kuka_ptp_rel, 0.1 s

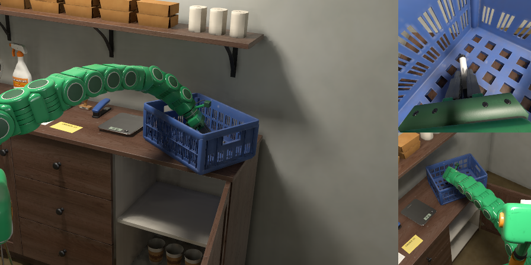R joints -10 25 -9 7 -36 19 -107, 970 219 850, 57 -32 -75, -49 -87 0, 16. Camera 169 -1367 1621, 39 83 -39, 91 -40 6

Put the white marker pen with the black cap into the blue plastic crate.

PTP_REL {A1 0.05, A2 0.10, A3 0.03, A4 -0.03, A5 -0.07, A6 -0.07, A7 0.18}
GRIP(35.6)
